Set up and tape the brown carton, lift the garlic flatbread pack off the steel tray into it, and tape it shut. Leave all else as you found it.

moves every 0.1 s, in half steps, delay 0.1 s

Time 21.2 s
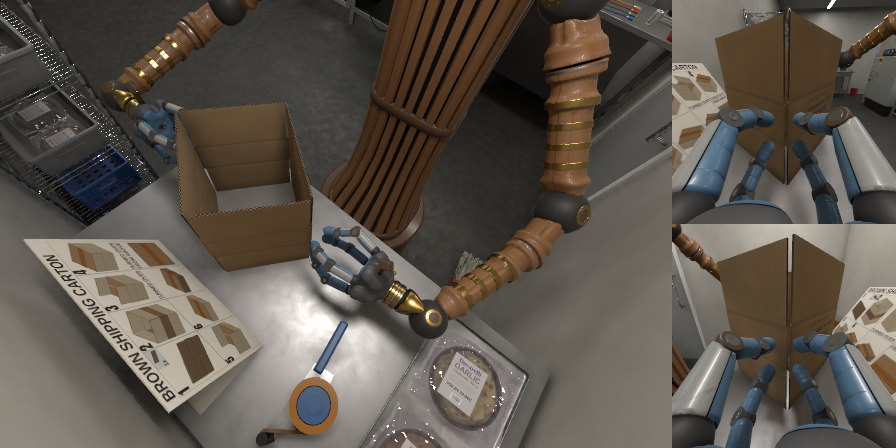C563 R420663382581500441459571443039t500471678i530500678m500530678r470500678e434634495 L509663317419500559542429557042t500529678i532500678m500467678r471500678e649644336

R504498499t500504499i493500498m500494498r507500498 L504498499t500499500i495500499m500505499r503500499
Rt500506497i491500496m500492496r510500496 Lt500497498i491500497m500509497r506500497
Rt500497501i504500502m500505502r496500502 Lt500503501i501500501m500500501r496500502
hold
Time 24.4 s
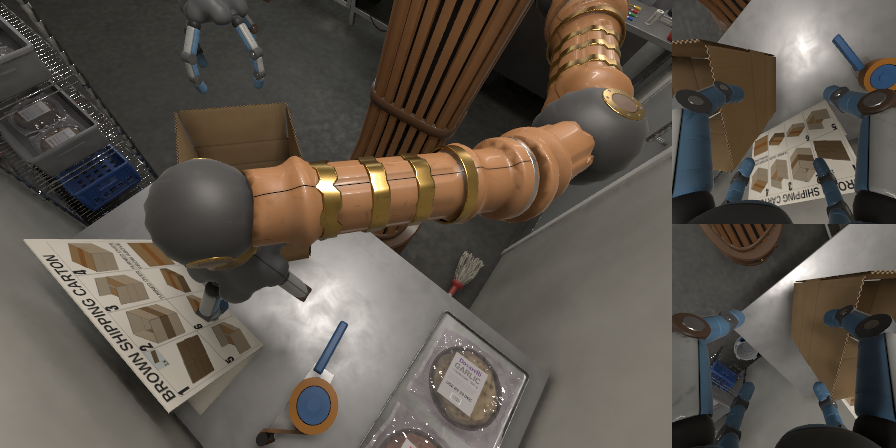C563 R450623407505598480448485416149t500416679i585500679m500584679r415500679e419558522 L477622291495598520585515450150t500585679i585500679m500416679r416500679e580561312

L504500501
hold
hold
R509530484 L500530519
R514558467 L495560538
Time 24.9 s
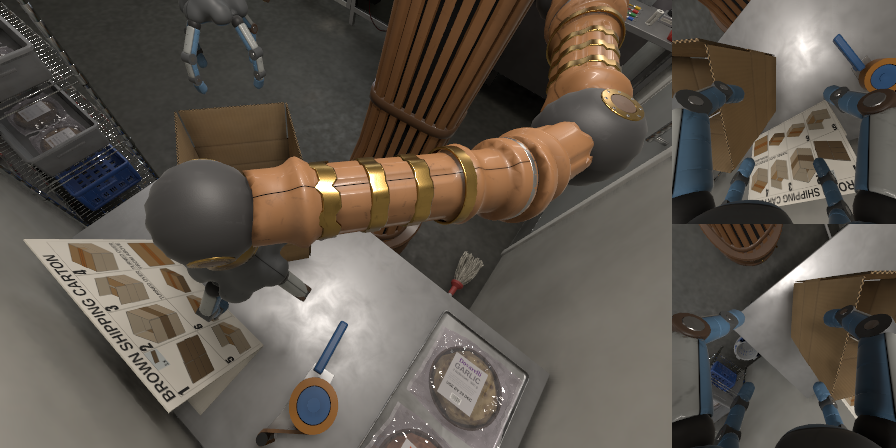C563 R450624407505598480448485416149t500416679i585500679m500584679r415500679e419560520 L477623292495598520585515450150t500585679i585500679m500416679r416500679e580563312

R514554454 L492558548
R515536446e480514435 L490538553e496516499
R520522441 L489522562
R521514437 L490514566
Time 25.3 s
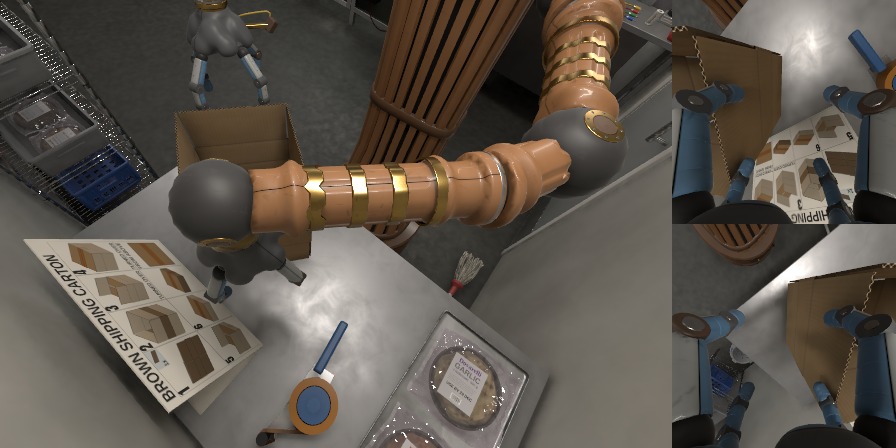C563 R453635396505598480448486416148t500416679i584500679m499584679r415500679e414564506 L475635303496598520585514450150t500585679i584501679m500416679r416500679e581568311

R521520437 L490522568
R519532439m504503500 L488532565i503497501
R516542446 L489542557i504496501m504497500
R514550454i504502500m505505499 L491552550i504495500m504496499e485526508
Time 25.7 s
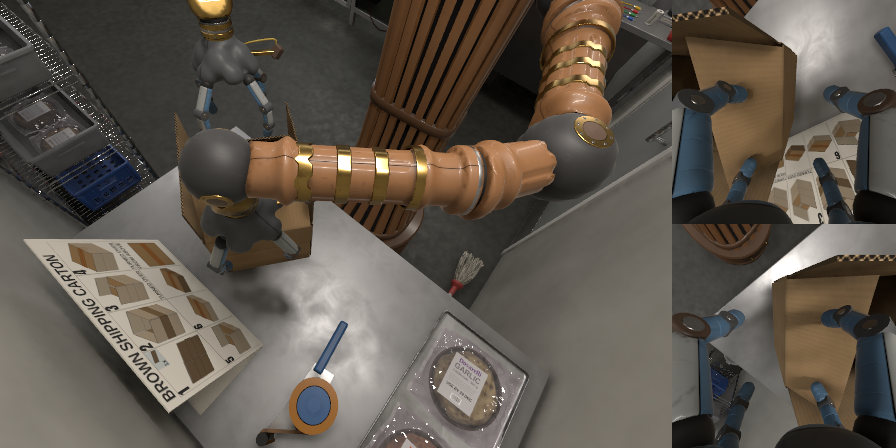C563 R456641382505598480447486416146t500416679i583499679m497581679r415500679e412568491 L472641316495598520585514450147t500585679i582503679m498418679r416500679e579573312

R511560466i503502500m505506499 L494562540i505495500
R510562476e500534466 L498562529m503497499
R507548490 L500548513
R504524501 L502524499
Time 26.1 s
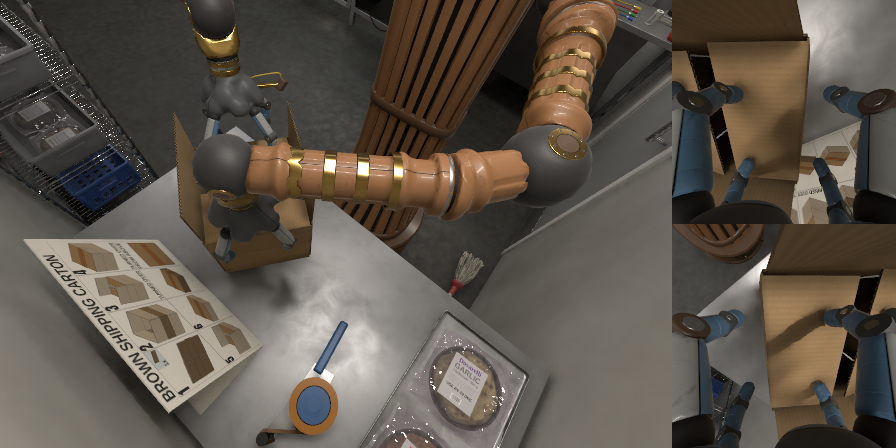C563 R458653376505598480448486416151t500416679i585500679m502587678r415500679e412575485 L470653324495598521585515450151t500585679i586498679m501414678r416500679e578579313

R499472510m499499501 L507474490m500499500
R497424518m498498501 L509426484i498501500e499458498
R499402523i499499500m497497501 L510400482m498501501
R502406521e500446513 L507406483i497503500m498502501e491474501
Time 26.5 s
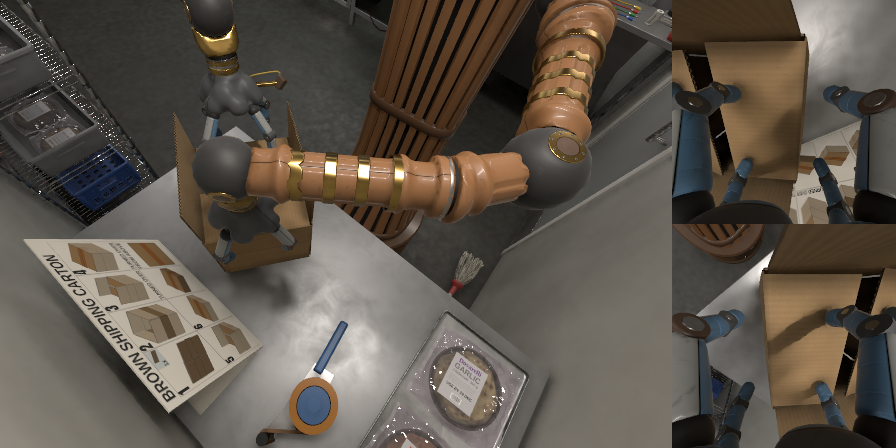C563 R457645378505598479448485416151t500416679i586501679m501586679r415500679e412568489 L470644321495598521585515450152t500585679i587498679m502413678r416500679e579572312

R503442511i499499500 L505444491e491474503
R501480502 L503484497
Ri499500500
L502500501
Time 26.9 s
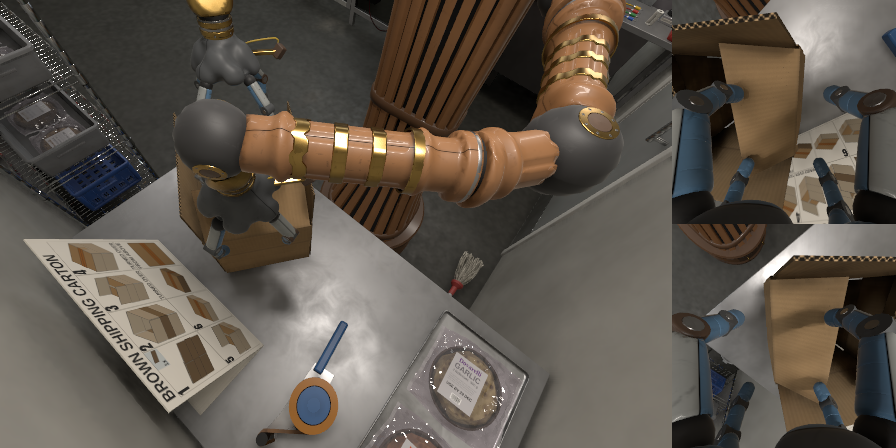C563 R457635380505598480448485416150t500415679i586500679m500585679r415500679e412563490 L471635319495598520585515450150t500585679i585500679m500415679r416500679e579568312

hold
hold
L506496502
R504496501 L506494502
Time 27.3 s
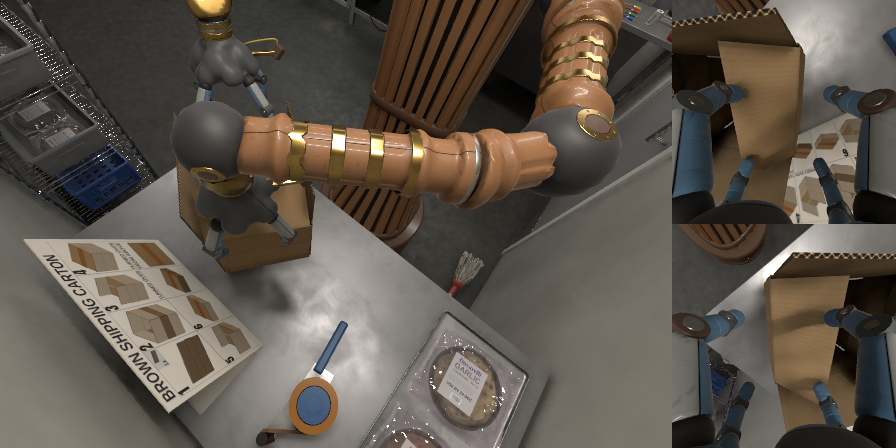C563 R457635380505598480448485416150t500415679i585500679m500585679r415500679e412563490 L471635319495598520585515450150t500585679i585500679m500415679r416500679e579568312

hold
hold
hold
R496450484501480504500 L531460480493514515500t500496500i495500500m500504500r504500500
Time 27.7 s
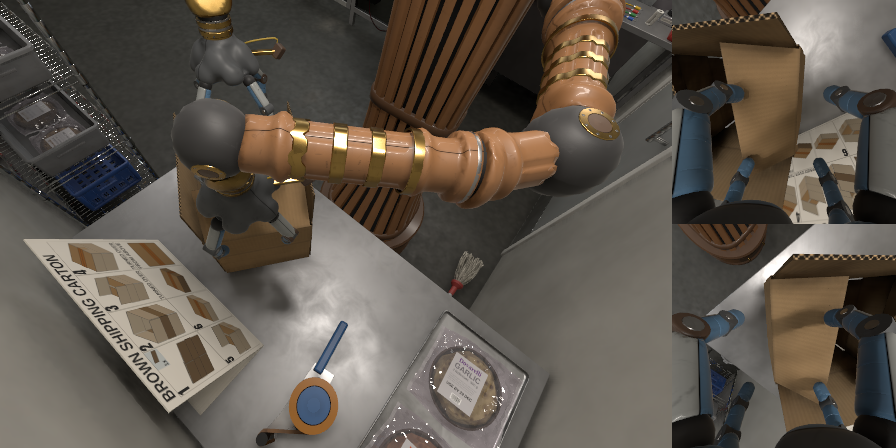C563 R457634380505598480448486416150t500415679i585500679m500585679r415500679e412563490 L471634319495598520585515450150t500585679i585500679m500415679r416500679e579568312

R492406466503460509500 L562422462486530531500t500491500i490500500m500510500r510500500
R493410454505448512500 L579420461482536538500t500490500i488500500m500511500r511500500e635482462
R489440446507440512500e505468430 L580444477479536540500t500492500i488500500m500511500r511500500
R480470444507434512500e506482426 L576472498475538540500t500495500i488500500m500512500r512500500
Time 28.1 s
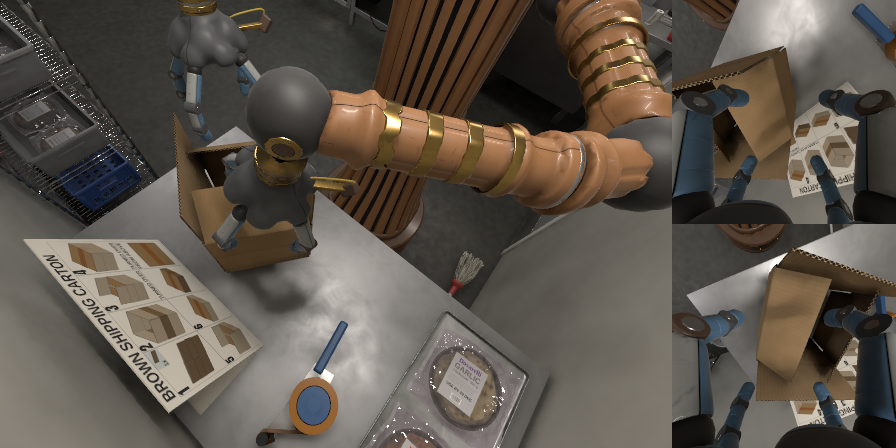C563 R454617371504599485484486402150t500415679i585500679m500585679r415500679e413554479 L485619312473596511564526427130t500575679i574500679m500426679r426500679e608564304

R473490444507430512500e506496425 L573496516473542542500t500496500i488500500m500512500r512500500
R471498445507428511500e508504425 L574508525466542542500t500495500i489500500m500512500r511500500
R471498443507428511500e511504422 L578510526462540543500t500490500i495500500m500505500r505500500
R474496442507428511500e514506421 L579514530458540541500t500493500i499500500m500501500r501500500
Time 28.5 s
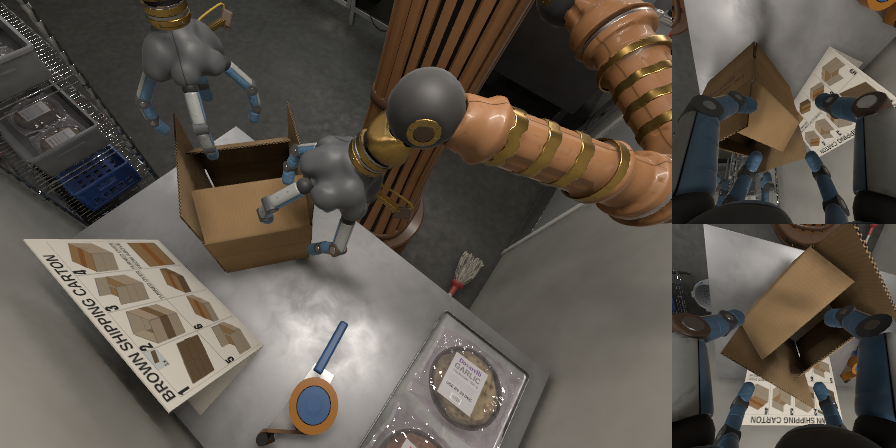C563 R447616358503600493540492409150t500415679i585500679m500585679r415500679e415553463 L500620316445584499528518406110t500568679i561500679m500438679r438500679e642576305

R478498441506426508500e517500424 L572520532452538540500t500493499i488500498m500511498r512500498
R487508446506430508500 L552536541448532539500t500498500i498500500m500502500r502500500
R493520454506438508500 L531548549447530536500t500496499i496500499m500504499r504500499
R499544470503462505500 L515552555448524532500t500497501i504500501m500496501r496500501
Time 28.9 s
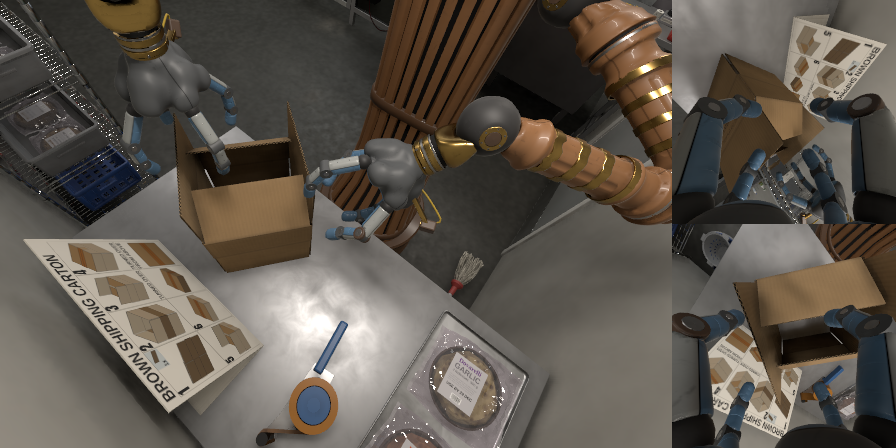C563 R443618346501600500582499442150t500415679i585500679m500585679r415500679e418555448 L512626324421561488501482402100t500562679i557500678m500443679r443500679e668598316

R503564490501486502500 L504552556451518529500t500498500
R504572501499496502500e500536492 L499552556453516525500e532632585
R506576506e499538496 L497552558451512525500m500499500r499500500e524632597
R508578507e499544496 L492546567453508523500
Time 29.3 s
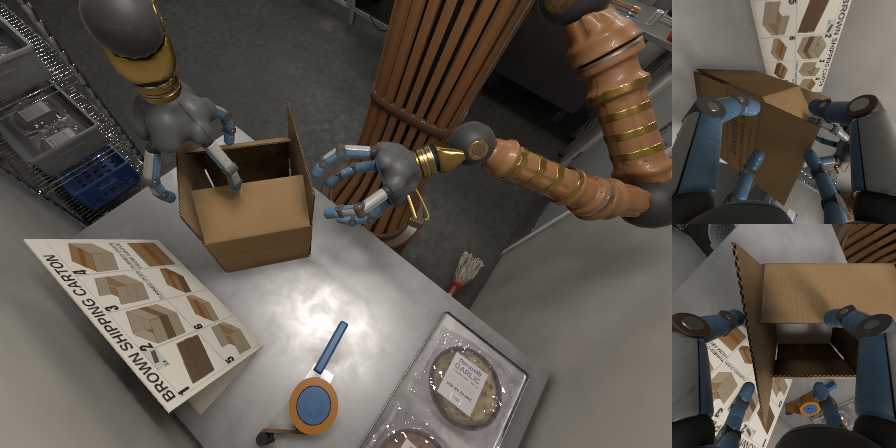C563 R444634344500600501586500448150t500415679i585500679m500585679r415500679e418563445 L511637336409537480497446416100t500560679i559500679m500440679r441500679e677626335

R509574505e500542494 L482534580466506517500
R509566505 L467518586481504509500
R507550504 L451506571e433568528
R507536504 L442498545499500498500e418552502
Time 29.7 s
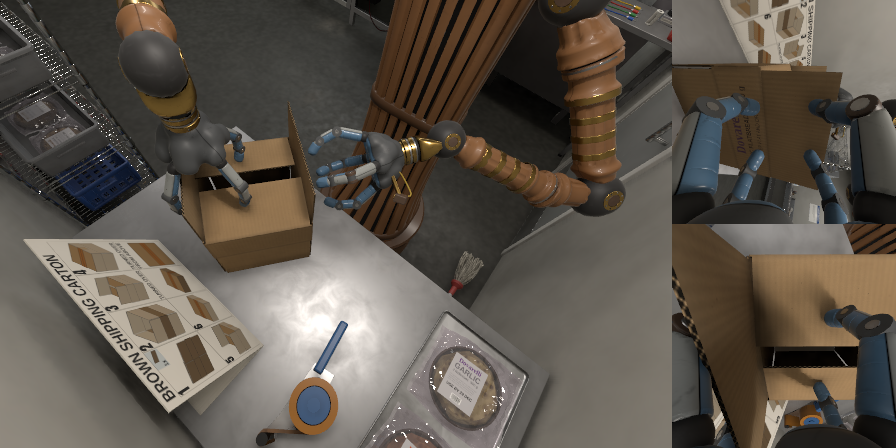C563 R446647345501600501585500448150t500415679i585501678m500585679r415500679e418571445 L504641353406525477499431427100t500560679i559500679m500440679r441500679e670647350

R503522503i499498501 L445496515505500485500e404524471
Rm500501500 L453496496509500471500e395508455
L464498493509500463500e389504460
Ri502500500 L474502496509500459500e387500465
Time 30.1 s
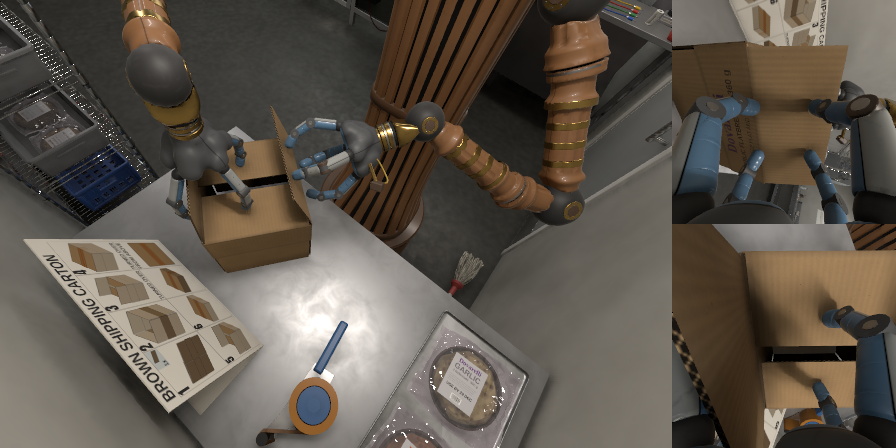C563 R446650345501600501585499448148t500415679i583499679m499583679r415500679e418572445 L494642354412543478487436424100t500560678i559500679m500440679r441500679e648651343

L480506498509502457500e391478452
Ri503500500 L482510497511502457500e397452435
R504500501m501502500 L482520497511500457500t500498501
R502496501i504501500 L480534496510500459500i502499500
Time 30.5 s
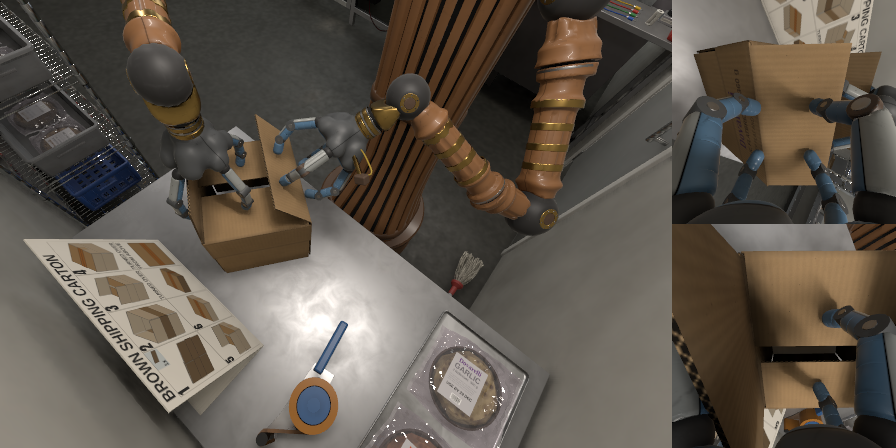C563 R446650345501600501585500448149t500415679i583499679m500584679r415500679e418572445 L491645353430569482469449420101t500561679i558501679m500440679r441500679e625643332

R494470500 L484542497508502475500
R486438498 L496546499504502495500t500497500
R482410497i500500499m500499500e502454494 L506542500501500504500
R482398497i499500500e504444495 L508528500498500508500t500497499
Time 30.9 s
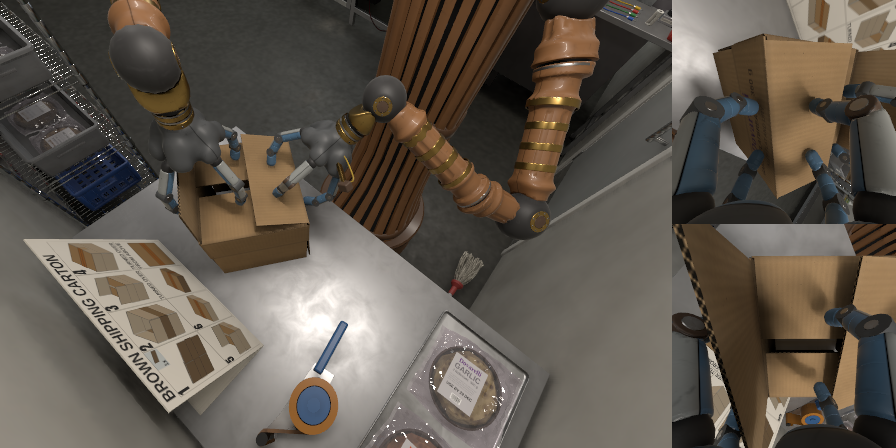C563 R443638344500600500585500448150t500415679i586500679m500585679r415500679e418566446 L489654353436575485465454419101t500561680i561499679m500440679r438502679e623643332

R476394495e506442495 L506516500498500506500t500496499i499501500r503497500
R471394493i499500500e509446492 Lr504496499
R476424495 Lr505495499
R492472498 Lt500497499r505495499
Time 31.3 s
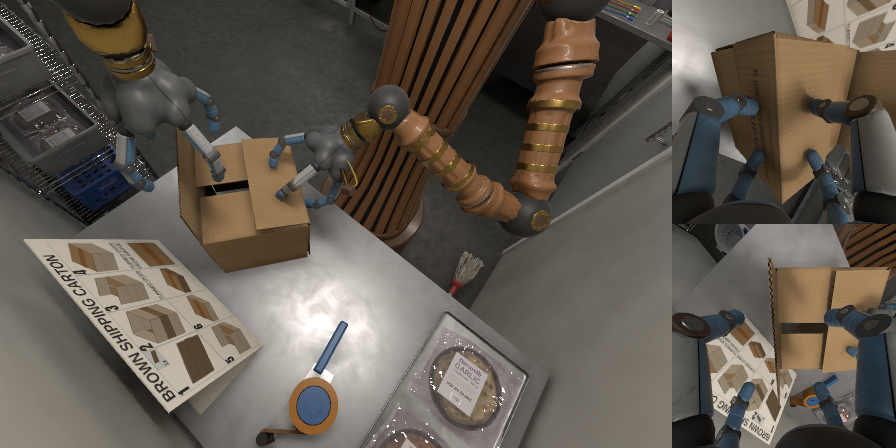C563 R437617343500600500585500448149t500415679i585500679m500584679r415500679e419554446 L489655353434573484466452419100t500560679i560499679m500440679r438502679e626646334

R500496500 L501504498i498502500r506495499
hold
Lr506495500
Lr507495500
hold
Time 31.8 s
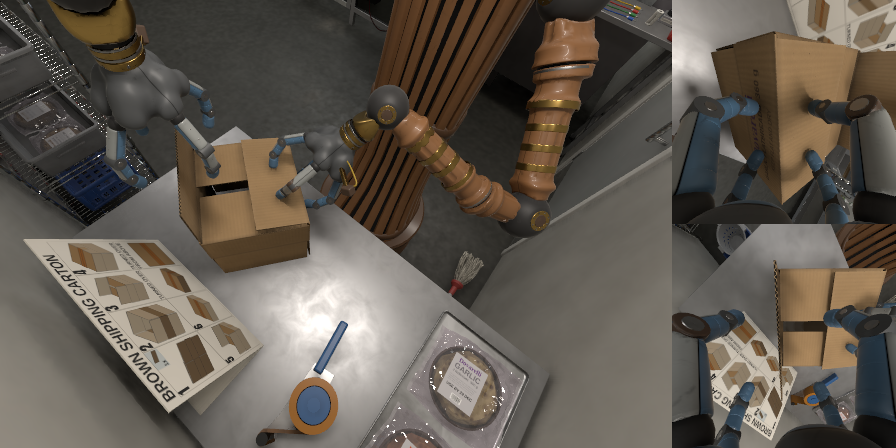C563 R437616343500600500585500448149t500415679i584500679m500584679r415500679e419554446 L489655353434573484467452419099t500558678i560499679m500440679r438501679e625646334

R502502501 Lt500499500i498502501r507494499
Lr508494499
hold
Lt500501500i498502500
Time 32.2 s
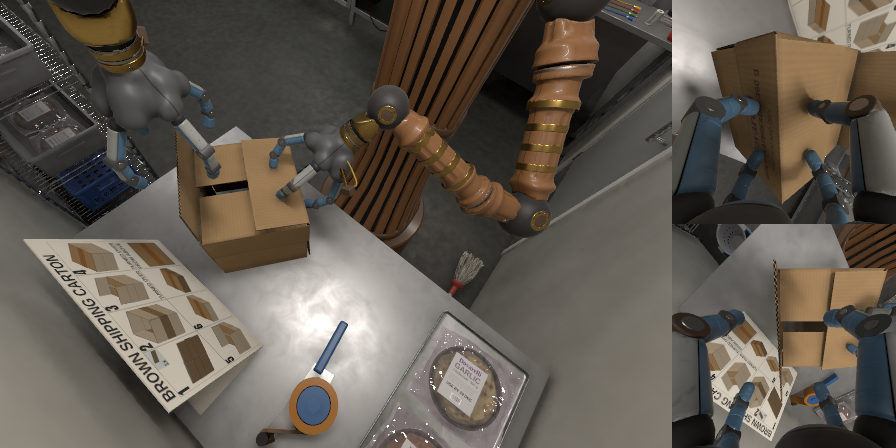C563 R437617343500600500585500448149t500415679i584500679m500584679r415500679e419554446 L489655353434573484467452419098t500558678i560500679m500440679r439501679e625646334

Lr508494499
R494498500501500496500t500504500i496500500m500496500r504500500
R470502495502500486500t500509500i490500500m500491500r509500500 Lr509494499
R449506489505500476500t500511500i488500500m500488500r512500500
R440508486506500473500t500509500i488500500m500488500r512500500 Lt500501500r509494498
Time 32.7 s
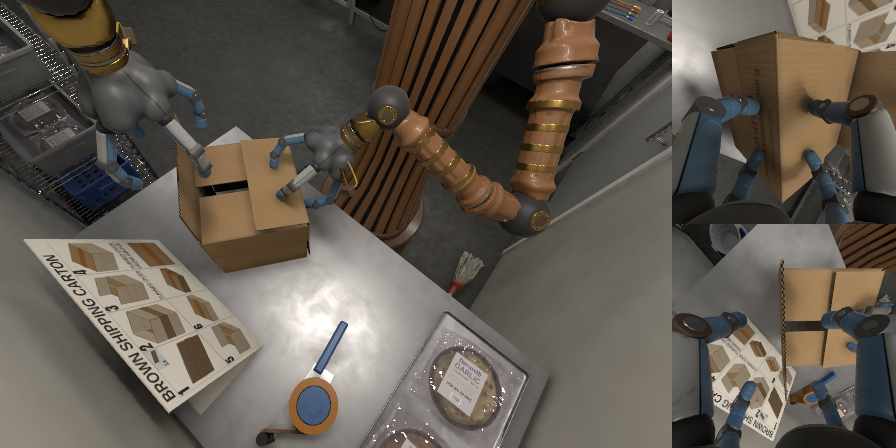C563 R431617341510599502585492448134t500423679i577500679m500577679r423500679e420558444 L489655353434573484467452419099t500559678i560500679m500440679r440500679e626646334

R443512487506500473500t500506500i488500500m500488500r512500500 Li498501499
R455518490506500475500t500504500i488500500m500488500r512500500e517524453
R468528494506500479500t500505500i488500500m500488500r512500500
R490544499505502483500t500510500i488500500m500488500r512500500
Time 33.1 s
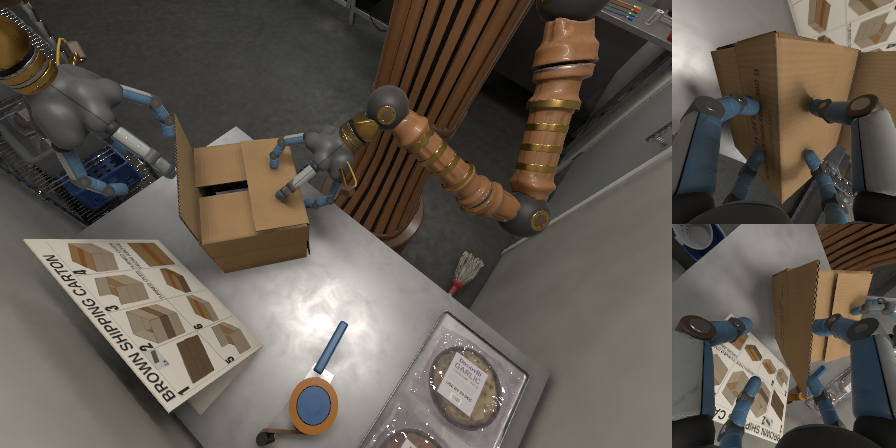C563 R420622339531595508582478447113t500430679i563500679m500563679r437500679e422564436 L489655353434573484467452419100t500560678i560500679m500440679r441499679e626646334

R510556503503502484500t500512500i488500500m500488500r512500500
R523552507503500490500t500512500i488500500m500488500r512500500 Li497501500r508496499
R537536509t500512500i488500500m500488500r512500500e500524506
R560516514497500510500t500512500i488500500m500488500r512500500e487502529
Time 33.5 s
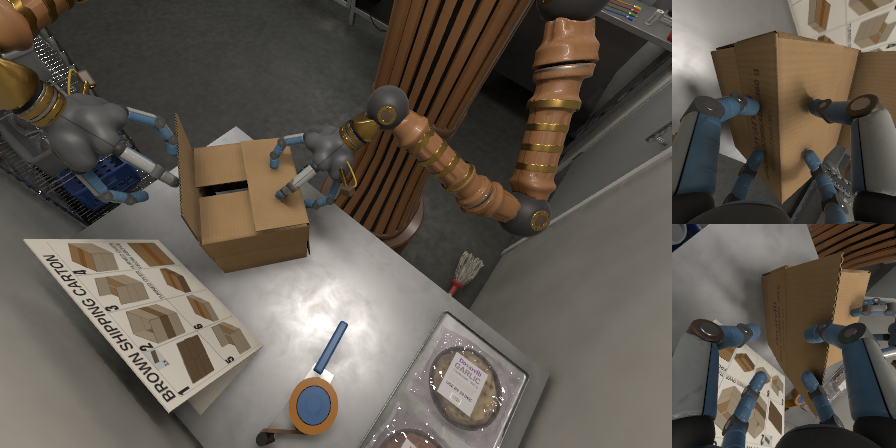C563 R425633340539592510580472446084t500445679i548499679m500549679r451500679e423572435 L489655353434573484467452419100t500560678i560500679m500440679r441499679e626646334

R576504519494500519500t500513500i488501500m500488500r512500500
R581510521494500525500t500513500i496502500m500494500r506500500 Lr507497499
R580524518494500527500t500512500i496503501m502495500r506500500
R573542516492500527500t500506500r504500500 Li495502500
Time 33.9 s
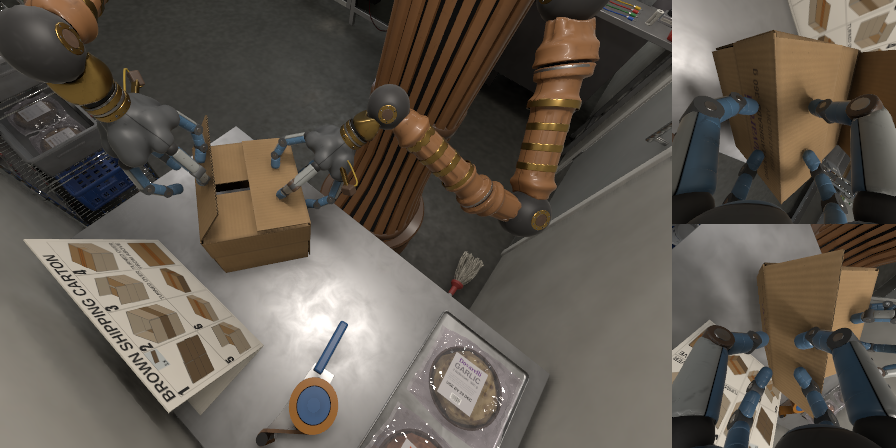C563 R440636344521598506584485448055t500461679i536497678m498536678r461500679e419571444 L489655353434573484466452419100t500560678i561500679m500440679r442499679e626646334

R561550512490498524500t500502499i499503500m502498500r504500499e496506511
R549548505486490517500t500501500i502503501m502501501r502500500e498510508 Lr505498499
R539536497479480506500 Li495502500
R533516489469466491500i505503502m501504501 Li495502500
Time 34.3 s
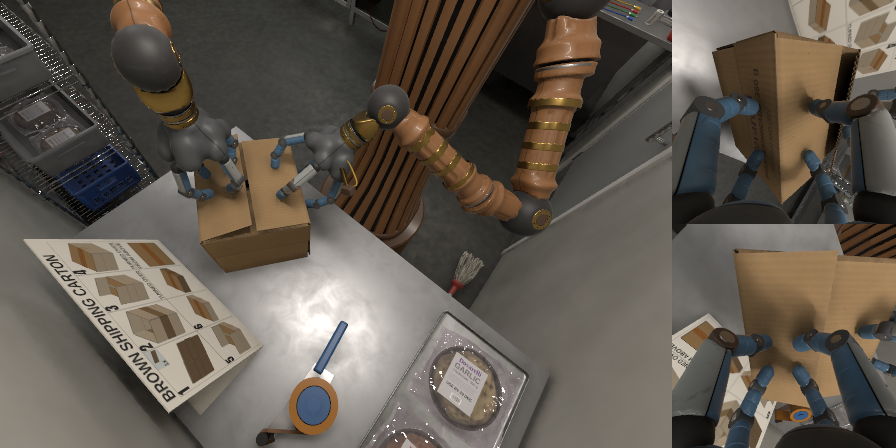C563 R451646345508600495589491456051t500464679i532498677m500534678r464500679e417573449 L489655353434573484466452419100t500560678i560500679m500440679r441499679e626646334

R528496484463456478500i505503503m500502501 Lr506498500
R526490483462452474500i505503503
R527492481462452474500e502578540
R528494477462452474500m500499500e508578528 Li495502499r505498499
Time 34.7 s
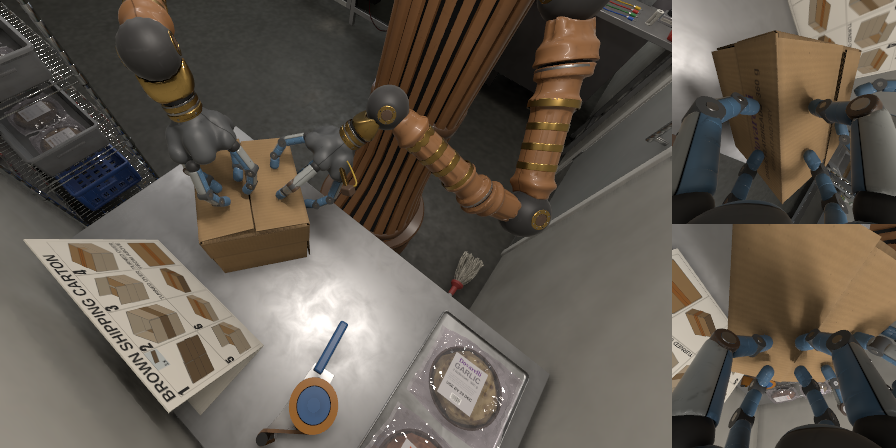C563 R458644340530592476595468495052t500464679i536501679m500537679r464500679e416587459 L489655353434573484466452419100t500560678i560500679m500440679r441500679e626646334

R530494476464454474500e515578513
R534496471470464480500e517562491 Lr505498499
R538500466479476487500
R543506461490488493500i502499501 Li496501499
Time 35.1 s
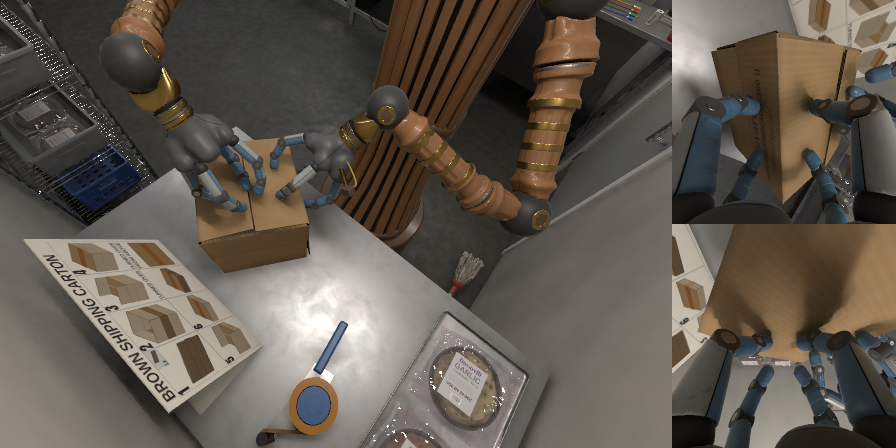C563 R465643334551580469586457529050t500466679i537502680m500536679r464500679e419600459 L489655353434573484466452419100t500560678i559501679m500440679r441500679e626646334

R541512462i500498500
R527524475i498498499
R513530491t500498501e508514488 L504494499
R504524499t500497501e505512497 L512474502r503499500
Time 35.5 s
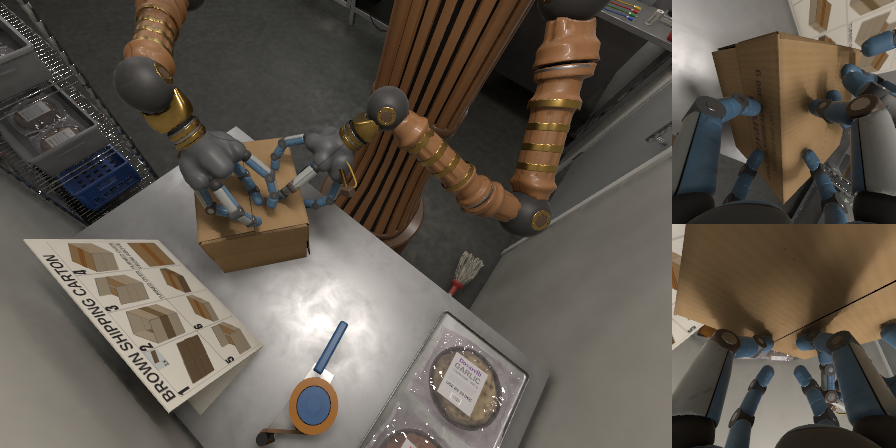C563 R471646328552579468585457531048t500468677i534502679m500536679r464500679e421602454 L489655353434574484466452419100t500560678i558500678m500440679r445498678e626645334

R504518501t500494502i501497500e505512497 L523458499500500500500i498501500r498501501
R502516501501500498500t500492503e506512495 L538460485505494497500i501499501r496502501
Rt500490504i504495501e504508495 L556466469512488493500i503499501r496502501
Rt500489505i505494502 L578470451520482489500r497501500
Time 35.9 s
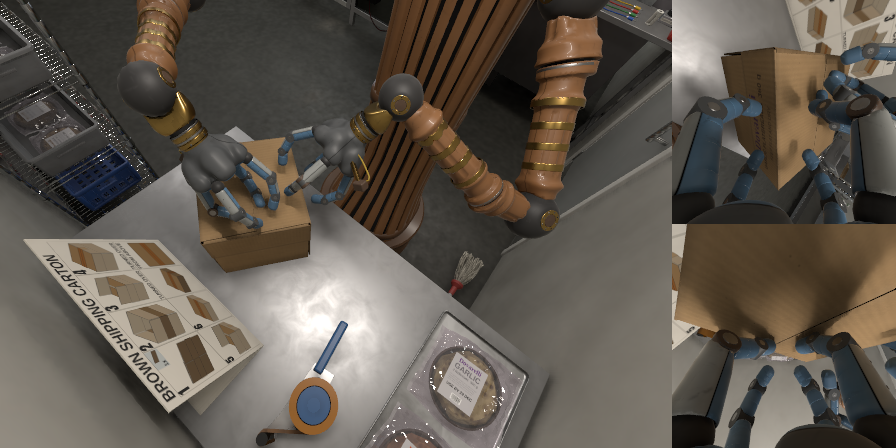C563 R471647328553579468584457532045t500471676i532504677m500536679r464500679e421603454 L498647350436576485469457415100t500560678i557500679m500440679r442500679e629643331

Rt500487505i505493502 L590474431523476486500
Rt500486506i506492503 L582484416524474484500
Rt500485506i507492503 L561496404522476482500
Rt500484506 L530510388519478481500
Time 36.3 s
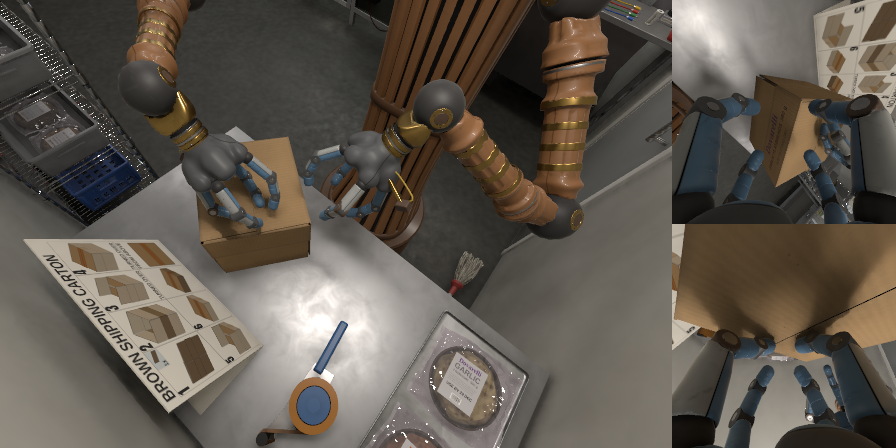C563 R471646328552579468585457531047t500469677i532502678m500536679r464500679e421603454 L515644333447584488482475405100t500560678i559500679m500440679r441500679e639639329

Rt500483506i508493503 L506518378514480481500
Rt500483506i509493503 L496524375514480481500
Rt500482506i509493503 L498526378512480481500
Rt500481506i510493503 L498534384511478478500
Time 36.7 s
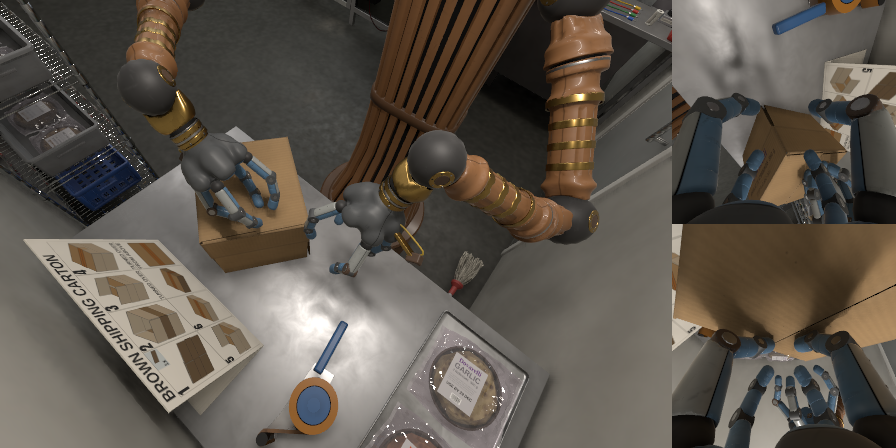C563 R471646328552579468585457531048t500468677i533500678m500536679r464500679e421602454 L516650305462592492494489401100t500560678i559500679m500440679r441500679e635630322

L497542386511476476500
Rt500481507i511494504 L494550389512476474500
Rt500481507 L495556394511474472500
Rt500480507i512495504 L496558398506474473500
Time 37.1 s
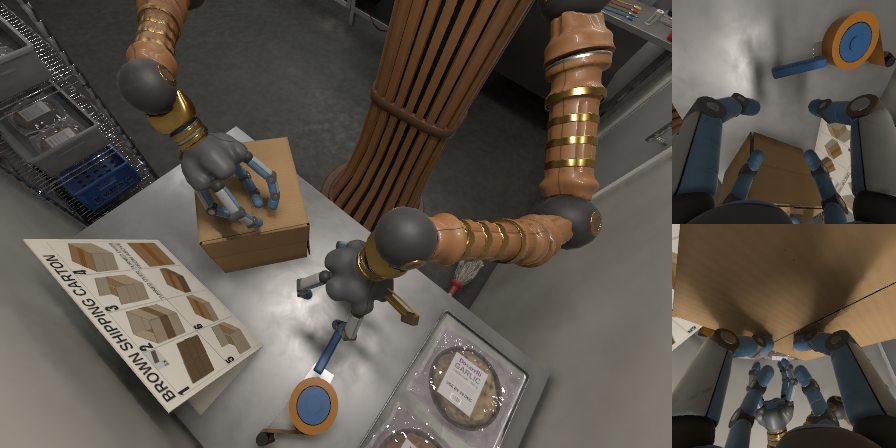C563 R471646328552579467585457531049t500467678i533499678m500536679r464500679e421602454 L515661281483598498511500401100t500560678i559500679m500440679r441500679e622620316

L497554409504478474500
R504520499t500479507i512496504 L498544426502482480500
Ri513496504 L500530446500486485500
L502514471
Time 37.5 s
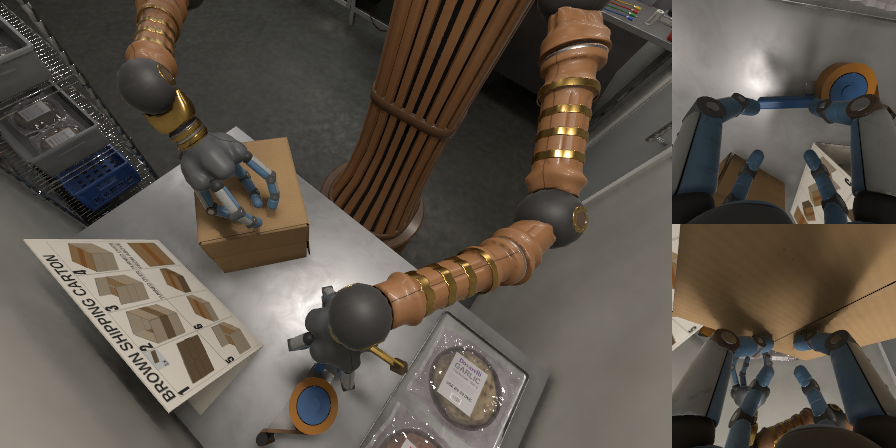C563 R471646328552579467585457531050t500466678i534498678m500536679r464500679e421602454 L515671264499600502525502403100t500560678i559500679m500440679r441500679e607612313

Rt500480506i514497504
L502500501496500499500
Ri514498504
Ri515498504
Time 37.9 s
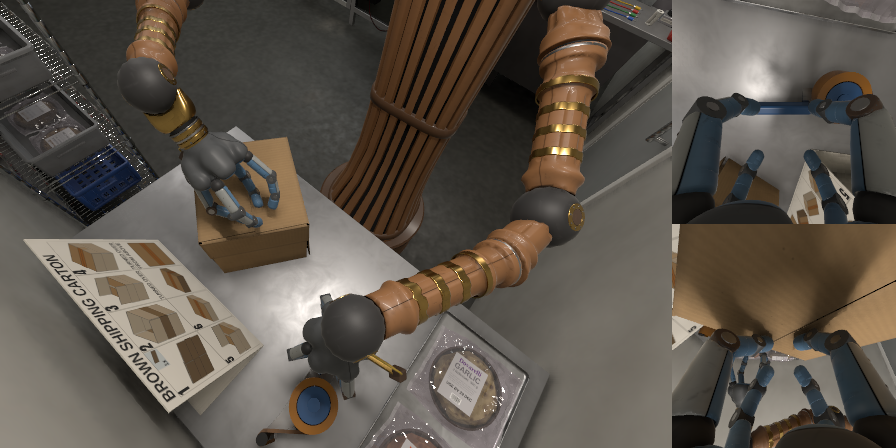C563 R471646328552579467585457531050t500466678i534498678m500536679r464500679e421602454 L515671263500600500525500403100t500560678i559500679m500440679r441500679e606612313

Ri515499504
hold
Ri516499504 L501502498
L497504497
Rt500480505i516500504
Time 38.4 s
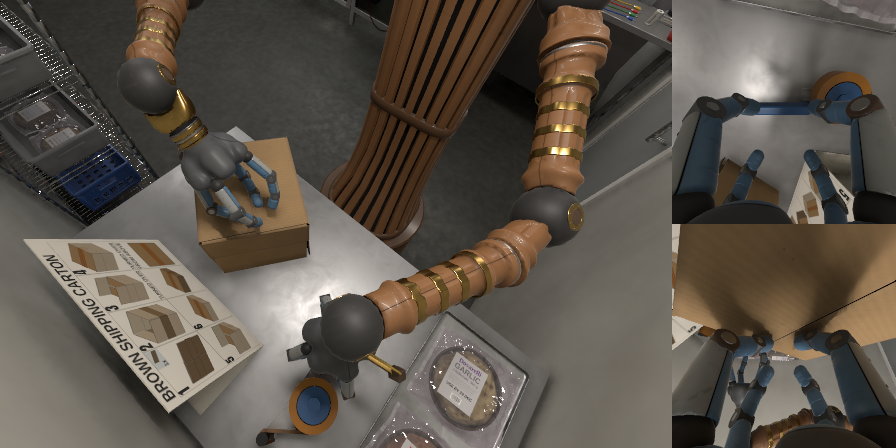C563 R471646328552579468585457531050t500466678i534499678m500536679r464500679e421602454 L515672263500600500525500403100t500560678i559500679m500440679r441500679e606612313

Ri516500504
hold
R502520499501500498500t500481506i517500505
hold
Ri517501505e499492498
